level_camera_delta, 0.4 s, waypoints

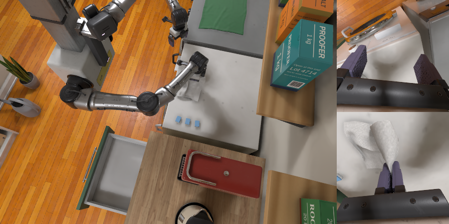R 147 1084 591, 0 100 0, 24 0 97, 4. L 55 1064 845, 0 100 0, 76 0 65, 94. Base. Camera 2036, 0 94 33, 100 0 0

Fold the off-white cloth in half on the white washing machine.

R509553535500500500496 L500501500 B500500500
